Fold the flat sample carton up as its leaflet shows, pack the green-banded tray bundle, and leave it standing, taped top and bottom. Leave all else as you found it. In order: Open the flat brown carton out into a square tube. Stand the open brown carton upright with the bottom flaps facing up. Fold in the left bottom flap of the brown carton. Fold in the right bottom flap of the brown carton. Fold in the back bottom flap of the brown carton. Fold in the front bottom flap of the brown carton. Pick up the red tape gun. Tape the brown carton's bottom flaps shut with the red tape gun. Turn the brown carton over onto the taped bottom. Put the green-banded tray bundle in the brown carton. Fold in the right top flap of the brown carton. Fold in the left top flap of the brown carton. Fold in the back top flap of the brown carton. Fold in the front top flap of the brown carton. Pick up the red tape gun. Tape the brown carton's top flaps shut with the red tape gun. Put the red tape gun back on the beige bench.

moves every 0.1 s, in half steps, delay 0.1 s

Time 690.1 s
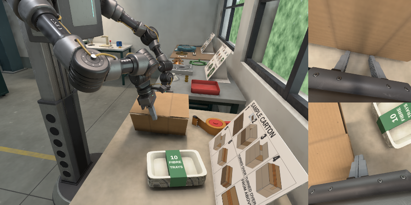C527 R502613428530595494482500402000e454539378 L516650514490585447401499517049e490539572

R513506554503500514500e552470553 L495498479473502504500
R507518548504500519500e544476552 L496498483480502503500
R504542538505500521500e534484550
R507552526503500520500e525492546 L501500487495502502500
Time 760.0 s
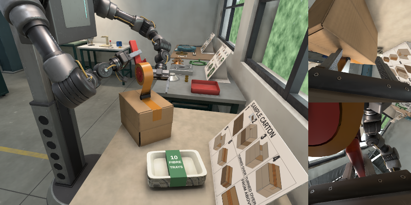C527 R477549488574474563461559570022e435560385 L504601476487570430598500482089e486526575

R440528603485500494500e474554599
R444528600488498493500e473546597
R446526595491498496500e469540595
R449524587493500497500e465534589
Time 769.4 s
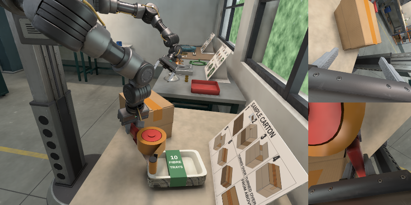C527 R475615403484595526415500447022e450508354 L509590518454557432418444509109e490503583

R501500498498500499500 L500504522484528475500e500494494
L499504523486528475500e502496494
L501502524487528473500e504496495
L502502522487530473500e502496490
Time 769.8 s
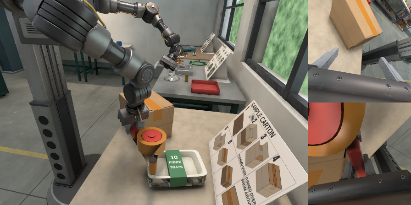C527 R475615403483595526415500447022e450508354 L510591522451559435413460530109e491502582

L502502522485530473500
L500504522486530475500
L501504524486528475500
L503504525486528475500
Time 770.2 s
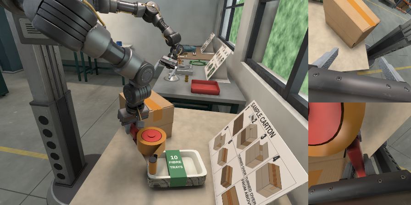C527 R475615403483595526415500447022e450508354 L510592526449561439416480550109e492501580

L502504527487528473500
L503504525487530473500
L501502520489524479500
hold
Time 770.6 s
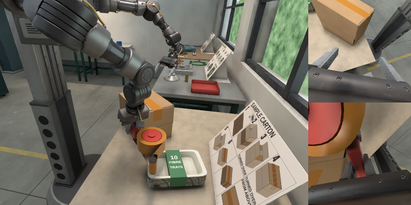C527 R475615403483595526415500447022e450508354 L511593531449564443425499566109e492498579

L499500502497504497500
hold
hold
B500500499
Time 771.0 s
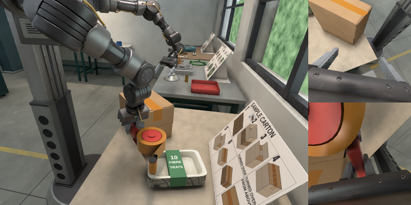C527 R475615403483595526415500447022e450508354 L511593531449564443426501567109e492498579

B502500490
B506500474
B510500456
R500500494 L503500493 B512499444
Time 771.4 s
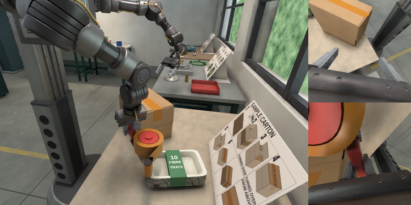C527 R471614397485595527412500452022e444508349 L516593522445564446431501572109e500498570

B514499436
B514499435
R498498499 B513499439
R499496502497500497500 B511499450
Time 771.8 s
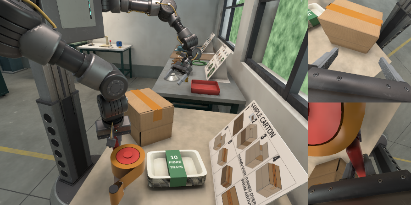C527 R458615378490595530405500470022e422508337 L526593492436564458446500584109e520498544

L498498506 B508500465
B504500483
R503496503 L500500506
hold
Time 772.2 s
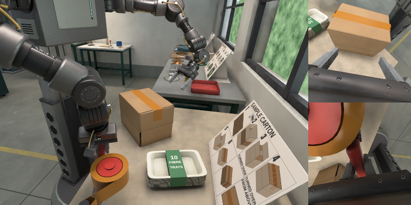C527 R453615372493595530403500476022e414508334 L528593482433564463451500587109e526498534

hold
hold
hold
R499536502
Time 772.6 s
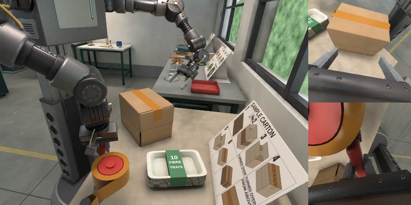C527 R453615373493595530403500476022e415508334 L528593483433564462451500587109e526498534

R498574506
R495598509498502499500
R498596506
R498588506
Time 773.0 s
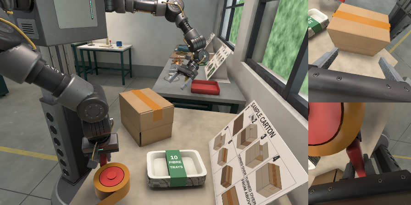C527 R453631374493595531403500477022e417520339 L528593483433564462451500587109e526498534

R496582505494502498500
R497568503
R499556502
R501542498
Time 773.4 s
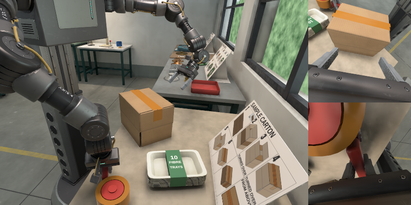C527 R452646375493595530403500478022e419530346 L528593483433564462451500587109e526498534

R501534498498500499539
R499520497
hold
hold
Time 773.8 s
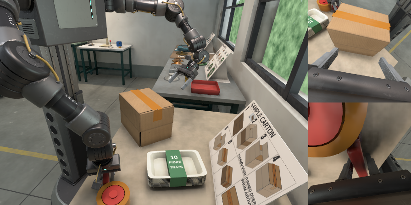C527 R453650375493595530403500478048e420534349 L528593483433564462451500587109e526498534

hold
hold
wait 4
R497500501
hold
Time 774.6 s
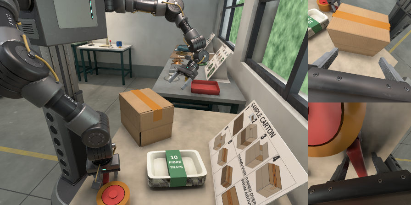C527 R453650375493595530403500478061e420534348 L528593483433564462451500587109e526498534

R497500501
hold
hold
R497490501 L482524480497496501500
R497478501e499478487 L465552463497494501500
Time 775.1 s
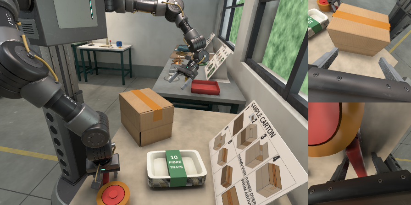C527 R452650375493595530403500478061e419533348 L528593483434564462451501587109e525499534

R500470500 L449574459
R501464498 L451578466500500500500
R499440497 L451582472503504499500
R501416503504500500500 L454578476503506499500
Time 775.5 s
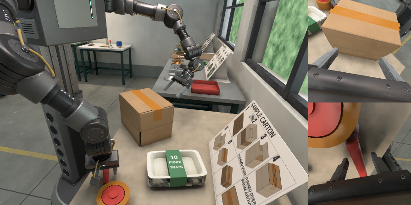C527 R452644375493595529403500478061e418527344 L519607475433563461450501586109e523511529

R516422525517500500500 L469550486
R532446555530500501509
R541470589532498495500 L500502500
R535484608525494486516e509518514
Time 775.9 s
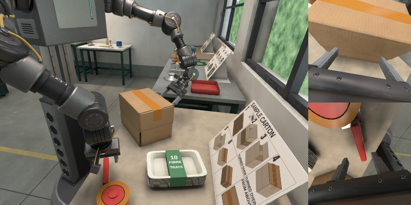C527 R456631381494591541403503478063e418523342 L514615473433564463452500587109e522516526

R519500611508490475500e497520507
R506510601493490467504e492522505
R495516584486488464500
R493516568481486465504
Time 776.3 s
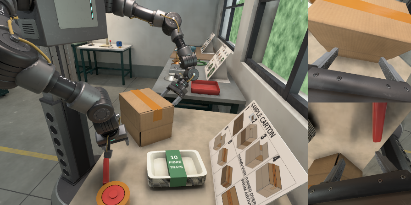C527 R460631402506590544406520472081e418527343 L514616473433564463451500587109e522516526

R494514554479484466500
R495512545478484468505
R498510538478482468500
R497508535478480468504
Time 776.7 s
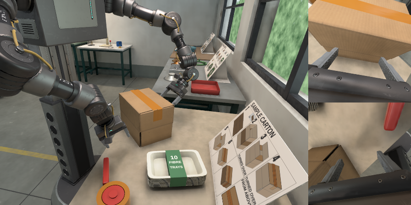C527 R459634412522592533416535458090e417533346 L514616473433564463451500587109e522516526

R496504533479478470500
R495502530480476473504
R499500525480474473500
R499498523482472474504
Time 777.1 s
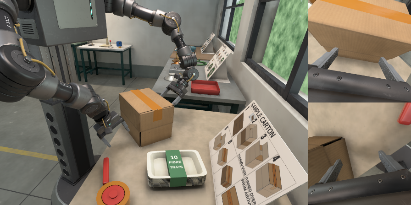C527 R458635418536590524432543441098e417537349 L514615473433564463451500587109e522516526

R502494522482472474500e486522508
R501490520483470476504e483520504
R501490520483468478500e481520504
R504486519483468478504e478520502
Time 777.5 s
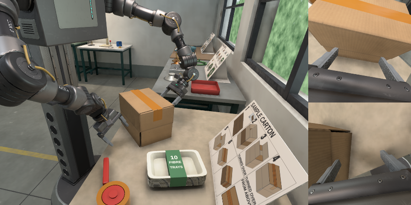C527 R459633422546586522453544424106e414541350 L514615473433564463451500587109e522516526

R503486520483468478500e481518504
R505484521485468479500e480518501
R504482523485468479500e480518503
R504480523483466478500e483516504
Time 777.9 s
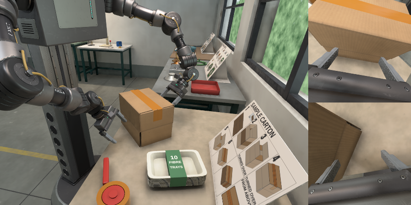C527 R459631426552582523477540411110e411545351 L514616473433564463451500587109e522516526

R503478525483466478500e481518505
R502478527483468478500e483520506
R502476529485468479500
R499476530485468477500e489516506
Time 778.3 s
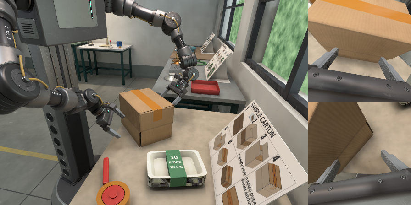C527 R460626431558577526502530405110e408548352 L514615473433564463451500587109e522516526

R499474530483468476500e480520507
R497474529483468476500e482520508
R497472531483468476500
R497474531483468476500e488516508
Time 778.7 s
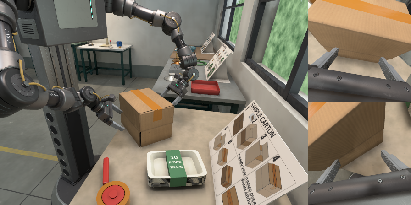C527 R460621437563571531527517405110e406551353 L514615473433564463451500587109e522516526

R497474531483470476500e477520510
R495476528485472477500
R495484519489482485500
hold
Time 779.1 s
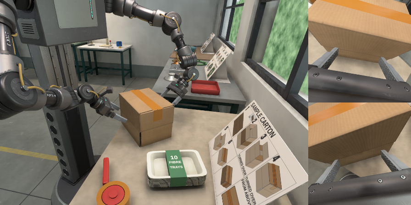C527 R459617443567565536547502412110e403553355 L514615473433564463451500587109e522516526

R499500502499498497500
hold
hold
hold
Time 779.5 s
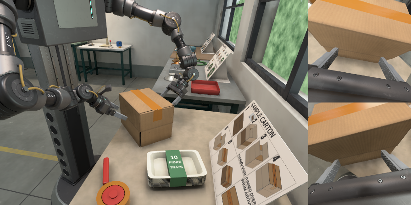C527 R459616443567564537548499412110e403554355 L514615473433564463451500587109e522516526

hold
hold
L502500501
hold
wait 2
